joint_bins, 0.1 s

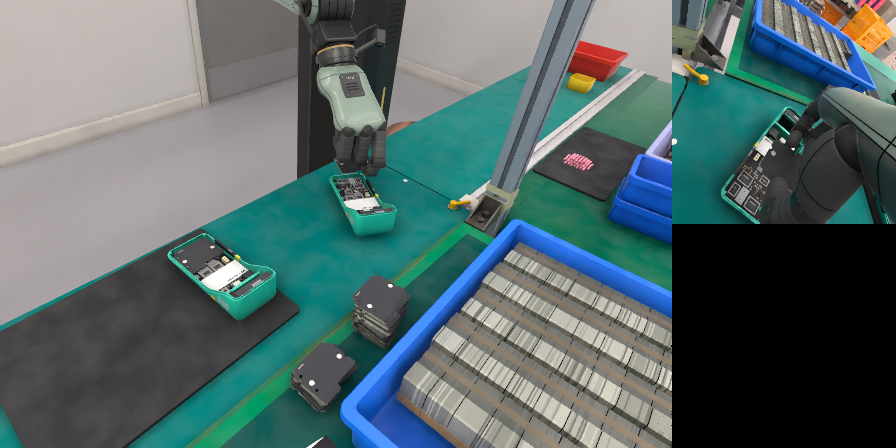R joints -71 -26 117 -2 -57 4, 168 297 66, -3 -4 -100, 39 92 -5, 26, tips 23 25 129, 23 87 131, 8 52 82, -13 50 73. Torso joints 755. Camera 675 696 460, -59 -50 -64, -69 72 7

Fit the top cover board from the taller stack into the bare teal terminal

126 127 125 127 130 131 51 128 128 128 128 128 128 128 128 128 128 128 128 128
